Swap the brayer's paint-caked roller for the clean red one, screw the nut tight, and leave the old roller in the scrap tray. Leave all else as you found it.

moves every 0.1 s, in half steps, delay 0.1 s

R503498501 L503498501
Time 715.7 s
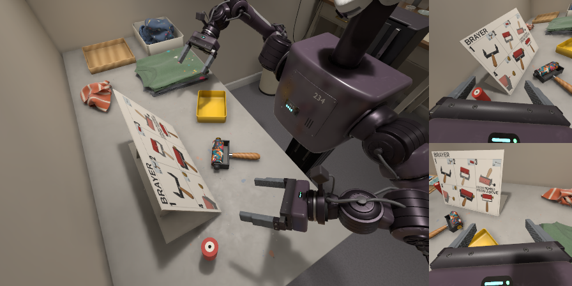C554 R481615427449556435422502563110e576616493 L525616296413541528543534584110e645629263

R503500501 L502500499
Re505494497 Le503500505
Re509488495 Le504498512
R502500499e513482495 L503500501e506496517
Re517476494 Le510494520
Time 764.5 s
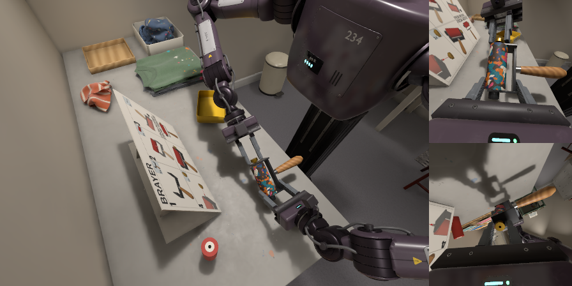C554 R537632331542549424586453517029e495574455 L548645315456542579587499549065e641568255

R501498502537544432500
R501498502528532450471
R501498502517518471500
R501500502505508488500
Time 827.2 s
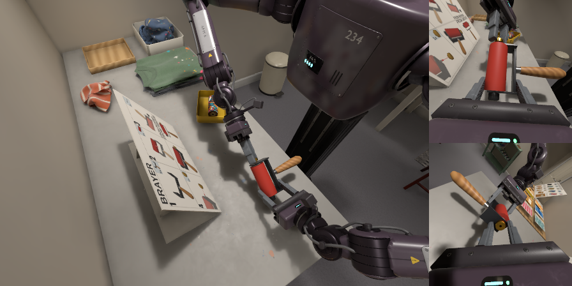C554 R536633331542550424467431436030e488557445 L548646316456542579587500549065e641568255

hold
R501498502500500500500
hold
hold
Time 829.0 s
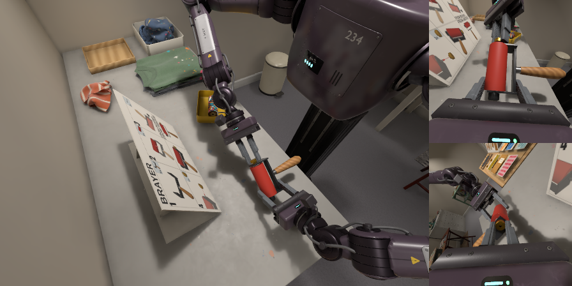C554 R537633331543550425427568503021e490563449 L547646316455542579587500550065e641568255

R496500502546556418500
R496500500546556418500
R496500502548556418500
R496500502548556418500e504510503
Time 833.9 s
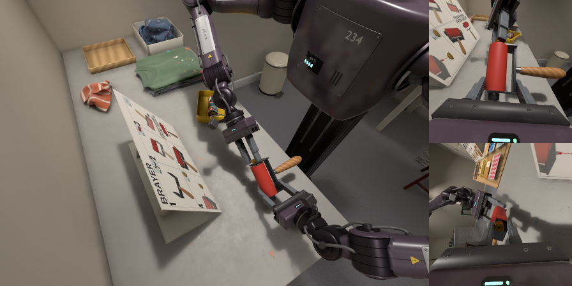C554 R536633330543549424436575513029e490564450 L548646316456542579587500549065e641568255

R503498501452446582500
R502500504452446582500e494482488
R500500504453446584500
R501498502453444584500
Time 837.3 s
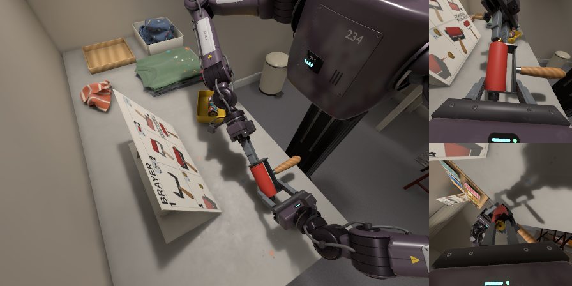C554 R537632330543549424553554565021e493570452 L547646316455543578587499550065e641568255

R497502504548556418500
R497502504546554418500e504510503
R497502504546556418500
R498502501548556418500
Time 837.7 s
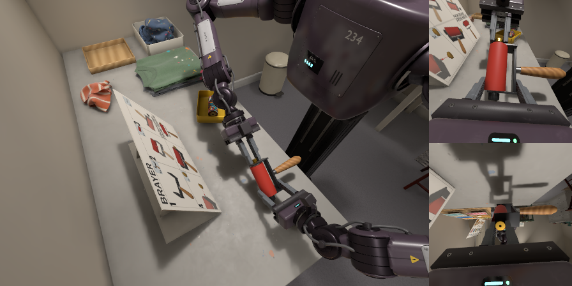C554 R536632330543549424590485541021e494573454 L548646316456543579587499549065e641569255

R499502503548556418500
R499502503548556418500e504508503
R499502503548556418500
R499502503546554418500
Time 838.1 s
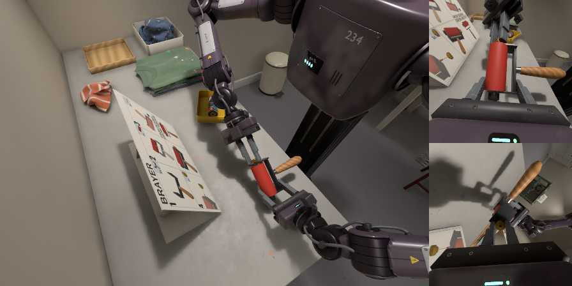C554 R536632330543549424572431496021e495575454 L548646316456543579587500549065e641569255

R500502504546554418500
R502502504545554421500e503506501
R501502502540546433500
R501500502529534447515
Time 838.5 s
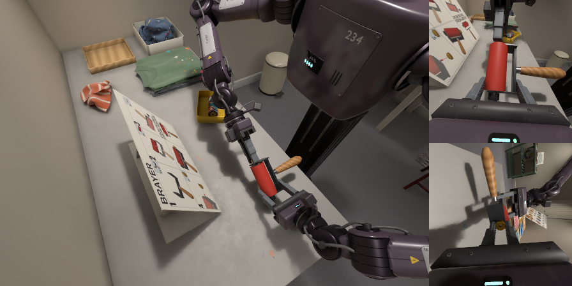C554 R536633330542549424511414451021e496577455 L548646316456542579587500548065e641569255

R501500502517518471509
R501500502506508490500
R503498501
hold
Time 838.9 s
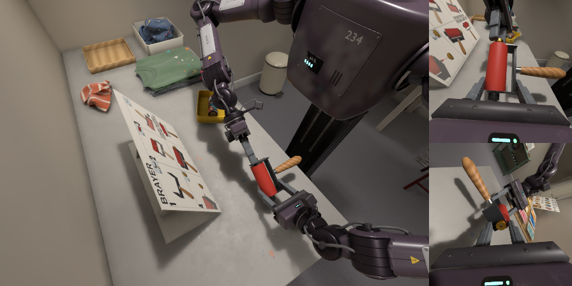C554 R536633330542550424488420441030e497578456 L548646316456542579587500549065e641568255

hold
hold
hold
hold
hold
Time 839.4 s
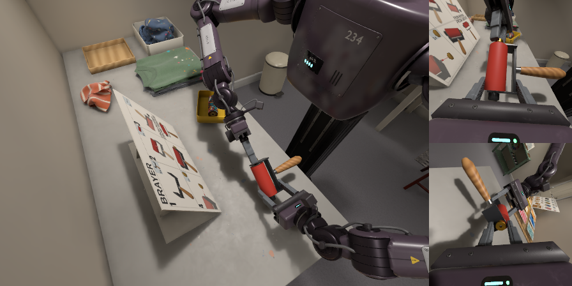C554 R536633330542549424489420441030e497578456 L548646316456542579587500549065e641568255

R499498503484480530500
R499498503466460562500
R502500504457450575500
R502500504455446579500e492486493
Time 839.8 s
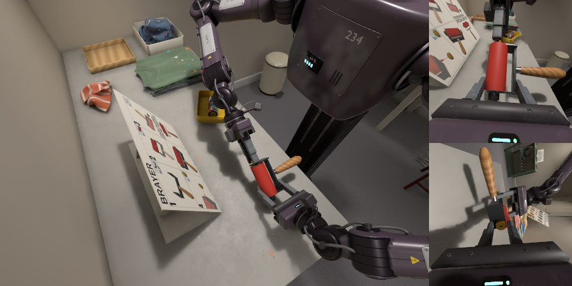C554 R536633330542549424533414462030e496577455 L548646316456542579587500549065e641568255

R501498502455446583500
R501498502453446584500
R501500502453446584500
R501500502455446583500e491486491
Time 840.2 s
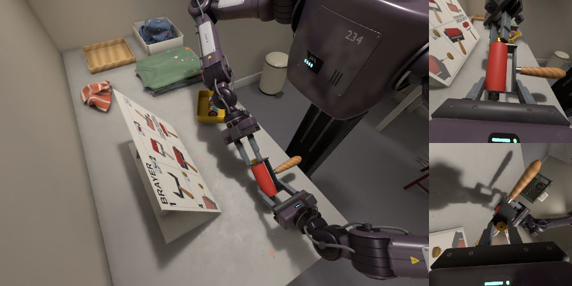C554 R536633330542549424585449514030e495575454 L548646316456542579587500549065e641568255

R501498502455446583500
R501498502455446583500
R502500504453444584500e493486490
R501498502452444582500
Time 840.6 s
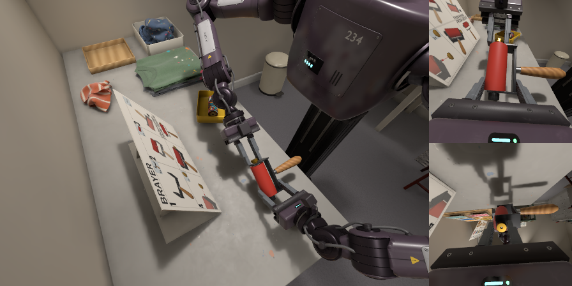C554 R536633330542550424580518557030e493571453 L548646316456542579587500549065e641568255

R501498502454446582500
R501498502453446584500
R502498504453446584500e493482490
R504500503454446582500
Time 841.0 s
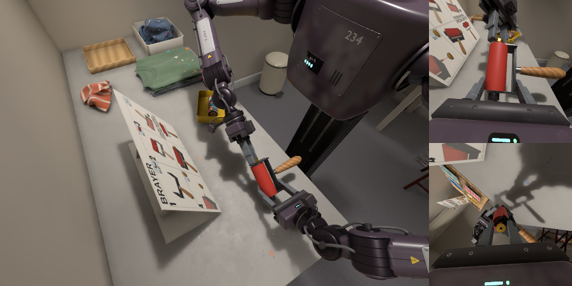C554 R536633330542550424523575562030e492568452 L548646316456542579587500549065e641568255

R501500502452446582500
R501500502453446584500
R501498502453446584500e493484490
R501498502453446584500
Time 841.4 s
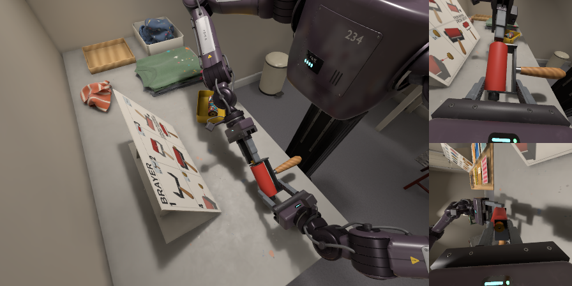C554 R536633330542550424450583526030e491565450 L548646316456542579587500549065e641568255

R501498502455446583500
R502498504455444583500
R501498502452444582500e493482486
R501500502452446582500
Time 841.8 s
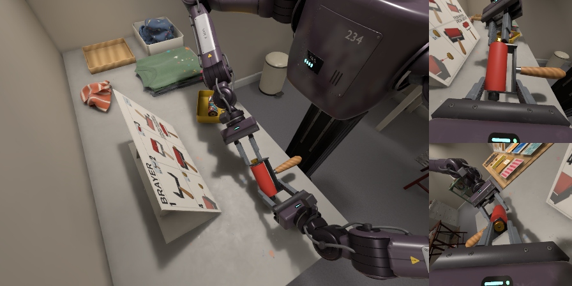C554 R536633330543549424411535473030e489562448 L548646316456542579587500549065e641568255

R501500502455446583500
R502498504455446583500
R501498502452446582500e493478481
R501500502455446579500
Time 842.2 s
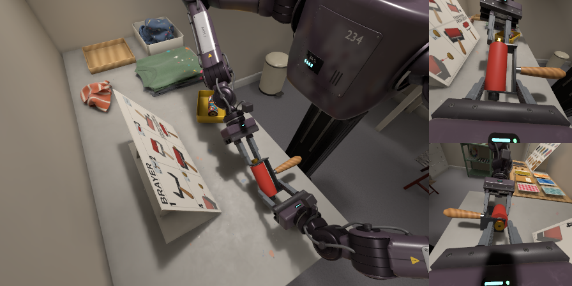C554 R536633330542549424430464438030e488558445 L548646316456542579587500549065e641569255

R501498502463456568500
R501498502471466553471
R502500504483480529500
R501498502494494510500
